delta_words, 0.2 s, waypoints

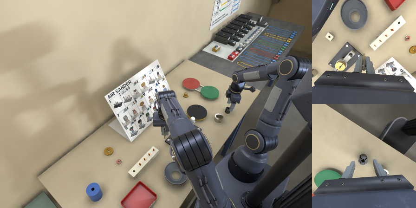R 445 907 863, 0 100 0, -8 0 -100, 55. L 37 803 588, 0 100 0, -100 0 1, 10. Base. Camera 969, -1 72 70, 100 1 0

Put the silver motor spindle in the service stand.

R right 0 tipaway 0 close 1 L right 73 up 26 away 61 cw 25 close 10 B500500500
